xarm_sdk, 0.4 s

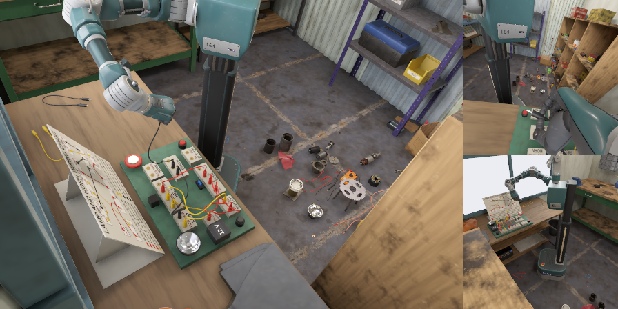R 435 -103 1038, -35 -19 -91, -49 87 0, 1, tips 17 35 105, 19 57 107, 6 45 62, -10 42 56, -22 42 51. Base. Camera 1211 182 1791, -67 -3 -74, -19 97 14
arm.set_servo_cartesian([435.2, -102.8, 1038.2, 179.8, -23.9, -150.8])
arm.set_gripper_position(6)
arm.move_thumb(17.3, 35.2, 105.4)
arm.move_index(18.6, 56.5, 107.2)
arm.move_middle(6.2, 45.2, 62.2)
arm.move_ring(-10.4, 42.4, 55.9)
arm.move_little(-21.8, 41.8, 51.2)
base.move(0.0, 0.0, 0.0)

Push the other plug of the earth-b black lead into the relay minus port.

arm.set_servo_cartesian([481.3, -53.5, 1060.0, 180.0, -17.4, -153.7])
arm.set_gripper_position(0)
arm.move_thumb(17.9, 42.8, 102.1)
arm.move_index(20.0, 48.7, 102.5)
arm.move_middle(6.2, 44.3, 62.7)
arm.move_ring(-10.7, 42.6, 55.5)
arm.move_little(-21.2, 41.3, 51.6)
